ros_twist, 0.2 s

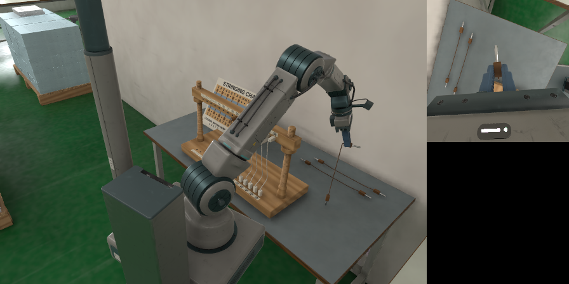R 651 -209 340, 6 -34 -94, -98 -18 0, 13. Base. Camera -422 -363 977, 68 49 -55, 58 -81 0

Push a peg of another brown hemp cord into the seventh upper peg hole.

twist: {linear: {x: -0.003, y: 0.001, z: -0.001}, angular: {x: 0.00, y: 0.00, z: 0.00}}
gripper: {position: 0.000}
cmd_vel: {linear: {x: 0.000, y: 0.000}, angular: {z: 0.00}}
